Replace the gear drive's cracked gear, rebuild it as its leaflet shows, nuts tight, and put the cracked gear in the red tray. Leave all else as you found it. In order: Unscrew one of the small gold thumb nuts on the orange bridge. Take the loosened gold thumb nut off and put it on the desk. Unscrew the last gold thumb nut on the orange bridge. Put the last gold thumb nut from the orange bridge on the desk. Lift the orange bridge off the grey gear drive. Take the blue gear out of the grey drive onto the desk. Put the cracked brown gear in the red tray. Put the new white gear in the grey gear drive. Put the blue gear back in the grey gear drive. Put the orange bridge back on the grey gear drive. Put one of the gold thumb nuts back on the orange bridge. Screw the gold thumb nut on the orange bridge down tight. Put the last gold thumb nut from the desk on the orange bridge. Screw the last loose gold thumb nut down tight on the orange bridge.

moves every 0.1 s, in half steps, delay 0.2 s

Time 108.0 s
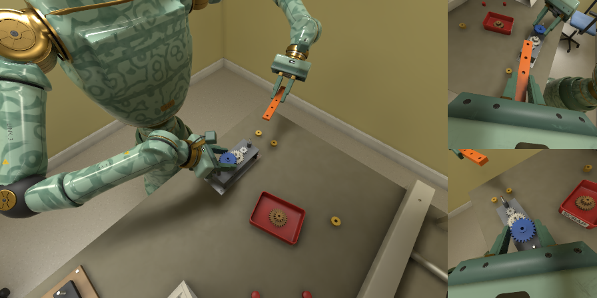C555 R504628330571564530539501408050e397602292 L543614378464565433412500547021e544566484

R500528500
R500524500
R499514501
R499504501
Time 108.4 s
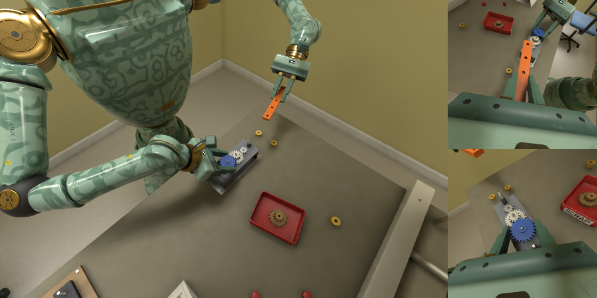C555 R504633330571564530539501408050e396604294 L543614378464565433412500547021e544566484

hold
hold
R499504501500500500516
hold
R500500500
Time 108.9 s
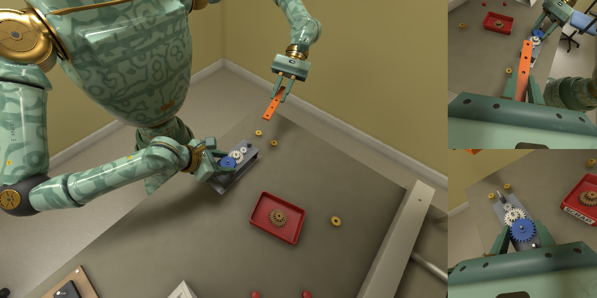C555 R504634330571564530539500408053e396604294 L543614378464565433412500547021e544566484

hold
R497474497
R494428492
R479410473500506500500
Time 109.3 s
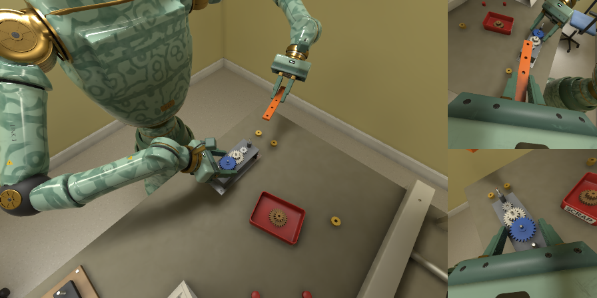C555 R504634330571564530539500408066e396604294 L543614378464565433412500547021e544566484

R455428443500514500500
R437450421500518500500
R430460411500518500500
R429466408500520500500 L480500487500504500500
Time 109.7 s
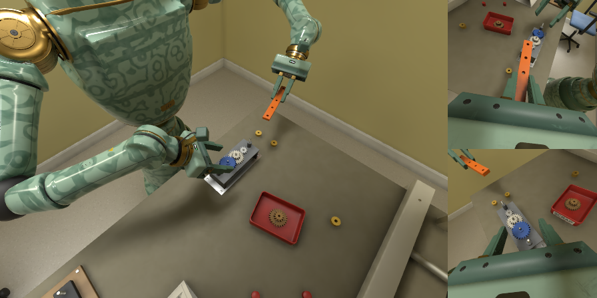C555 R497618322573564525533500405066e386594288 L544614378464564433412500547021e544566484

R429468408501520501500e411436497 L447504463500512500500
R429466408501520501500 L423506445500518500500
R428466407500520500500 L417506440500520500500e526518437
R445474430499516501500 L417506440500520500500e525514428
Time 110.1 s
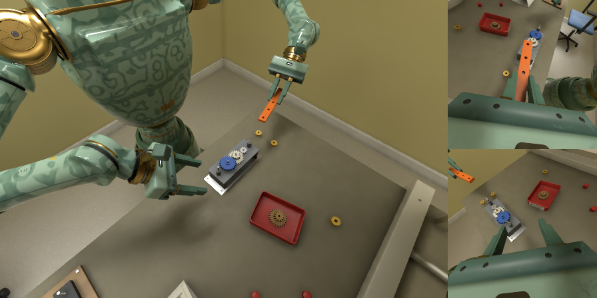C555 R482611303576564515519500402066e367582287 L536615373460564435415500552021e547569478

R473486467 L415506441500520500500
R494496492500502500500 L421510444499516499500
L430516444499512499500
L437522448500508500500
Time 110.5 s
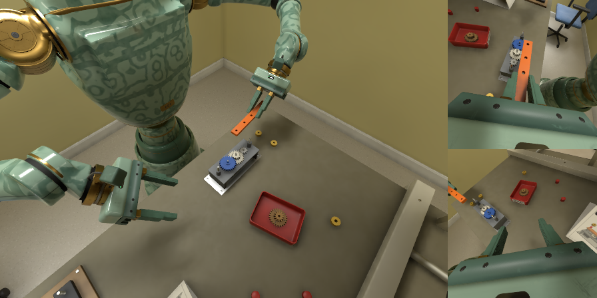C555 R473606291576564508510500400066e359574289 L519616360451565442423500564021e552572462

L445526450
L462522462
L482512481499500499500
hold
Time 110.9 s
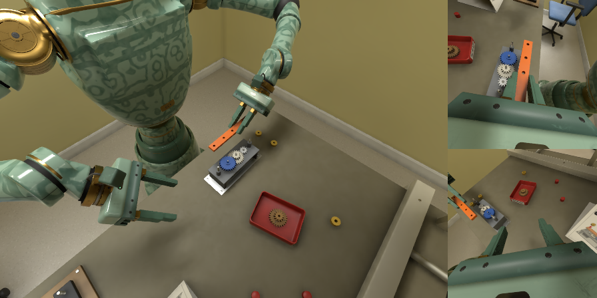C555 R473606291576564508510500400066e359574289 L506622349448565444427500568021e552577448

L500498503
hold
hold
hold
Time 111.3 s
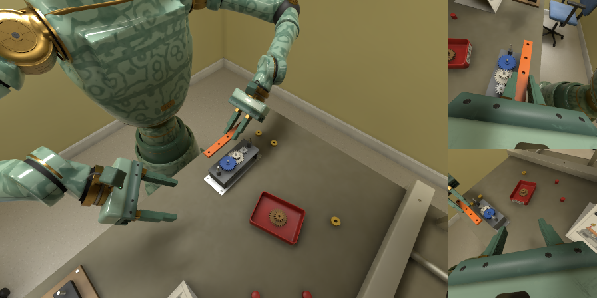C555 R473606291576564508510500400066e359574289 L505622347448565444427501568021e552577447

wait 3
L520500475
L538504453
L533512455
R500500500 L520520472500500500500
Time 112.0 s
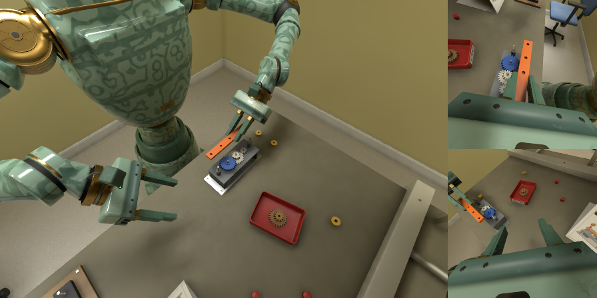C555 R473606291576564508510500400066e359574289 L509623342448565444427500568021e552578443

L511520488
L506518497
hold
hold
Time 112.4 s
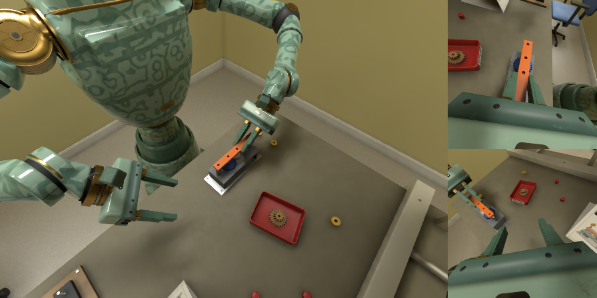C555 R473606291576564508510500400066e359574289 L511627339448564444427500568021e551580440

L500500503500500500500
hold
L500502503
L501514501
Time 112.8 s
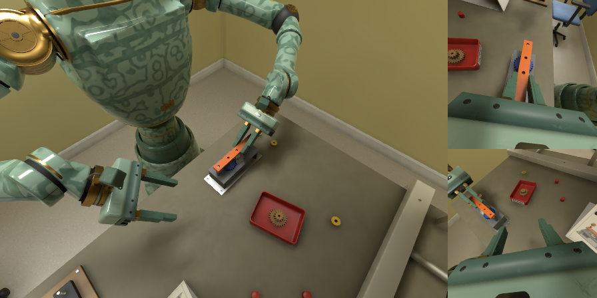C555 R473606291576564508510500400066e359575289 L511628339448564444427500568021e551581440

L501526501
L499520501
hold
L501500501
